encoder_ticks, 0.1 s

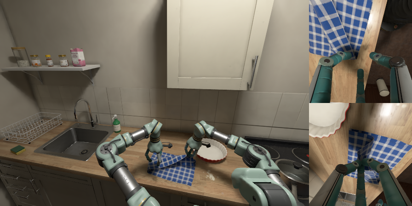R joints 98 -5 -85 59 -116 96 61, 584 144 108, 15 26 -95, -90 43 -3, 0, tips 0 -6 148, 10 6 148, -4 4 148. L joints 122 59 -109 105 -111 116 -138, 451 347 133, -1 0 -100, -80 -60 0, 50, tips 0 33 146, 28 -17 147, -28 -16 146. Torso joints 324. Camera -209 175 786, 90 23 -37, 23 -97 -3
3167,1992,1084,2719,727,3145,2741,0,0,-6,148,10,6,148,-4,4,148,3436,2718,804,3238,786,3364,476,50,0,33,146,28,-17,147,-28,-16,146,324

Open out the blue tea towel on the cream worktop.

3157,2008,1125,2663,732,3079,2707,10,0,11,138,-10,-6,136,14,-8,134,3388,2677,841,3284,800,3324,588,50,0,33,147,29,-17,146,-28,-16,146,324
